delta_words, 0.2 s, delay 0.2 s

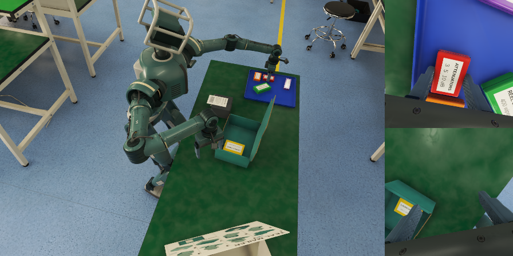R 102 1004 737, 8 100 -3, -90 6 -43, 100. L 550 1192 1503, 0 100 0, -27 0 -96, 49. Base. Camera 1215, 2 76 65, 100 -3 0

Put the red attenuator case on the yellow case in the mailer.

R right 0 L up 6 near 1 tipaway 0 close 5 B500500500
